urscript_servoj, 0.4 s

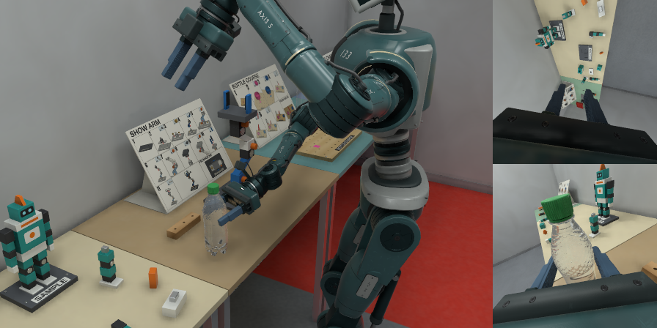R joints 36 10 -87 82 -41 -27 -93, 439 172 148, 62 73 -27, 75 -66 -3, 64. L joints 128 75 -86 104 81 -106 78, 436 445 607, 52 25 -82, -74 61 -28, 36. Torso joints 477. Base. Camera 131 1344 861, 17 -89 -42, -98 -19 0
servoj([0.6291, 0.1668, -1.5165, 1.4369, -0.7219, -0.4725, -1.6185]) # right
rq_move(107) # right
servoj([2.2415, 1.3082, -1.5075, 1.8235, 1.4144, -1.8458, 1.3672]) # left
rq_move(172) # left
set_torso([0.477])
set_base([0.000, 0.000, 0.0000])

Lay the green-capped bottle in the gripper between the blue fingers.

servoj([0.7736, 0.3569, -1.5308, 1.7901, -0.1824, -0.6635, -1.6275]) # right
rq_move(129) # right
servoj([2.2420, 1.3092, -1.5071, 1.8255, 1.4148, -1.8464, 1.3680]) # left
set_base([0.000, 0.000, -0.0003])
